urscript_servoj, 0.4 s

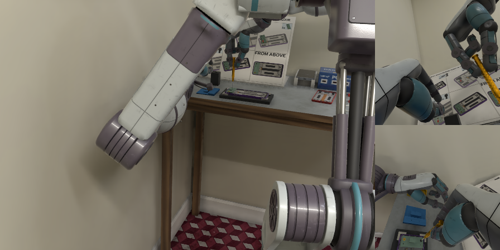R joints 118 14 -107 102 -119 40 -133, 637 248 940, 1 6 -100, 53 85 6, 0, tips 22 47 153, 24 70 155, 9 56 79. L joints 15 34 1 108 23 10 24, 706 348 906, 88 -31 -36, -41 -10 -91, 0, tips 22 -45 154, 25 -71 155, 9 -54 93. Torso joints 461. Base. Camera -817 214 1254, 92 13 -37, 15 -99 3
servoj([2.0654, 0.2477, -1.8693, 1.7845, -2.0683, 0.6989, -2.3284]) # right
rq_move(255) # right
set_thumb([0.022, 0.047, 0.153]) # right
set_index([0.024, 0.070, 0.155]) # right
set_middle([0.009, 0.056, 0.079]) # right
servoj([0.2556, 0.5901, 0.0128, 1.8856, 0.4075, 0.1772, 0.4111]) # left
rq_move(255) # left
set_thumb([0.022, -0.045, 0.154]) # left
set_index([0.025, -0.071, 0.155]) # left
set_middle([0.009, -0.054, 0.093]) # left
set_torso([0.461])
set_base([0.000, 0.000, 0.0000])

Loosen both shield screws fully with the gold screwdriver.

servoj([2.1005, 0.2432, -1.9071, 1.7597, -1.9460, 0.6136, -2.4822]) # right
set_thumb([0.026, 0.065, 0.147]) # right
set_index([0.027, 0.051, 0.148]) # right
servoj([0.2553, 0.5898, 0.0118, 1.8844, 0.4070, 0.1776, 0.4107]) # left
rq_move(254) # left
set_index([0.024, -0.071, 0.156]) # left
set_middle([0.009, -0.055, 0.093]) # left
